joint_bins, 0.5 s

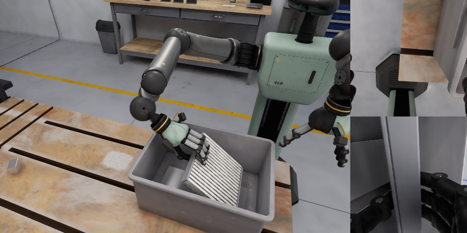R joints 120 46 -132 67 -42 72 47, 638 -279 173, -1 78 -63, 0 63 78, 18, tips 0 -20 145, 23 16 146, 0 16 146, -23 16 146. L joints 138 3 -124 77 -71 55 -110, 557 25 236, -3 -4 -100, 2 -100 4, 126, tips 0 76 145, 23 -74 147, 0 -74 147, -23 -74 147. Torso joints 528. Camera 1119 -189 706, -75 -27 -61, -34 94 0

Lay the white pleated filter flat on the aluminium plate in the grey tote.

128 120 109 127 125 116 115 7 128 128 128 128 129 128 128 128 128 128 128 128 128 128 128 128 128 128 128 255 128 128 128 128 128 128 128 128 128 128 128 128 128
